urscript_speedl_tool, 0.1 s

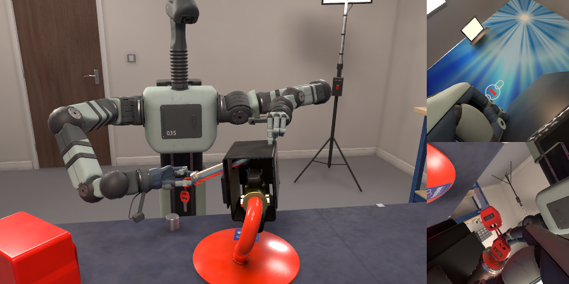R -52 364 836, 98 -11 -17, 19 18 96, 56, tips 13 4 105, 20 73 105, 6 73 105, -9 34 55. L 145 261 821, -17 69 -70, 16 72 68, 0, tips 17 -37 68, 15 -41 105, 5 -37 62, -9 -34 56. Camera 565, 0 30 95, 100 0 0

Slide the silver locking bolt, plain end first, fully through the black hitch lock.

speedl(in_tool([0.001, 0.007, 0.004, 0.00, 0.00, 0.00]), a=5) # right
rq_move(83) # right
set_thumb([0.001, -0.014, 0.000]) # right
set_index([0.000, 0.039, 0.000]) # right
set_middle([-0.010, 0.025, 0.000]) # right
set_ring([0.000, 0.000, 0.000]) # right
speedl(in_tool([0.000, 0.000, 0.000, 0.00, 0.00, 0.00]), a=5) # left
rq_move(255) # left
set_thumb([0.000, 0.000, 0.000]) # left
set_index([0.000, 0.000, 0.000]) # left
set_middle([0.000, 0.000, 0.000]) # left
set_ring([0.000, 0.000, 0.000]) # left
